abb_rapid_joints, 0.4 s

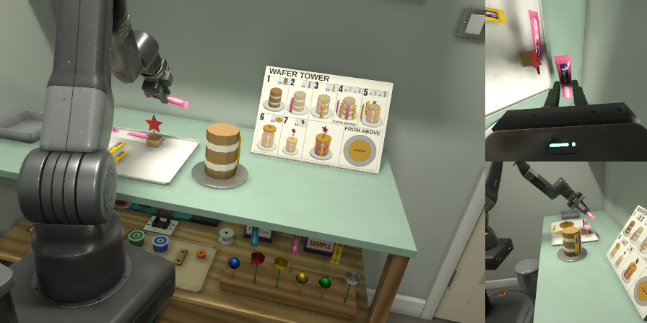R joints -28 40 95 -65 13 -17, 658 238 176, 65 11 -75, 72 23 65, 23. Torso joints 430. Base. Camera -304 -429 561, 82 33 -46, 41 -91 9
MoveAbsJ [-28.2,39.8,94.9,-64.9,13.0,-17.4], vmax, fine, tool0;
g_MoveTo 23.4;
Set_torso [429.8];
Set_base [0.0,0.0,0.0];

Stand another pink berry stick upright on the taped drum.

MoveAbsJ [-15.9,36.7,100.3,-82.5,-3.1,-3.1], vmax, fine, tool0;
g_MoveTo 18.3;
Set_torso [431.3];
